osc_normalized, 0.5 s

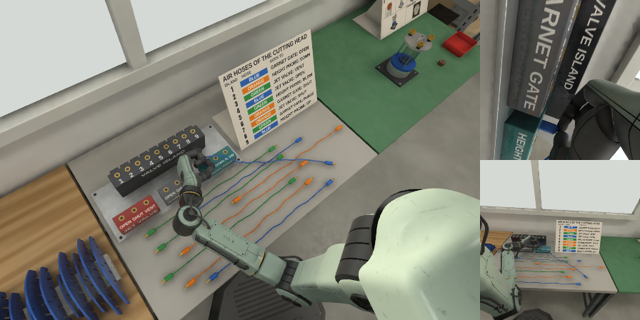R 559 137 82, 50 -81 -32, 86 50 8, 0, tips 22 45 128, 25 66 130, 8 53 77, -13 50 68. Base. Camera 101 243 948, 42 -21 -88, -32 -95 7

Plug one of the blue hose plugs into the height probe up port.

[-0.013, 0.010, 0.050, 0.000, 0.000, 0.000, 0.90, -0.004, -0.068, 0.011, -0.014, 0.083, 0.013, 0.000, -0.002, 0.049, 0.000, -0.008, 0.058, 0.000, 0.000, 0.000]
